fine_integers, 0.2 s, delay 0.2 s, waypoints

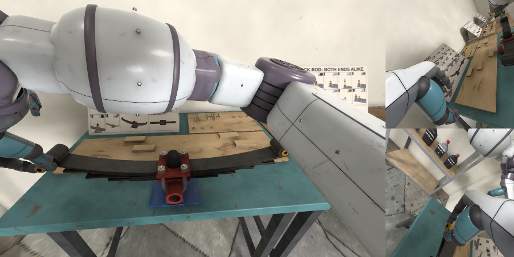R 531 314 151, 31 -11 -95, 9 99 -9, 5, tips 21 39 153, 24 74 155, 9 55 79. L 711 493 185, 17 -20 -97, -63 73 -26, 57, tips 21 -19 153, 30 -97 155, 6 -96 155. Base. Head -4 31. Camera 272 -6 388, 85 -6 -52, -7 -100 0
53057,31365,15117,1024,28214,-1474,543,2113,3896,15332,2380,7435,15521,908,5522,7864,71136,49309,18545,-10520,28378,-3775,5698,2132,-1903,15286,2987,-9672,15477,584,-9610,15472,0,0,0,-695,5418

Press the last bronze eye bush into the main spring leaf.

53338,31349,15206,1025,28209,-1473,0,2240,5156,15016,2583,6136,15121,907,5530,7862,71139,49340,18521,-10520,28377,-3775,5667,2129,-1928,15284,2983,-9757,15446,583,-9604,15473,-9,-12,-2,-691,5419
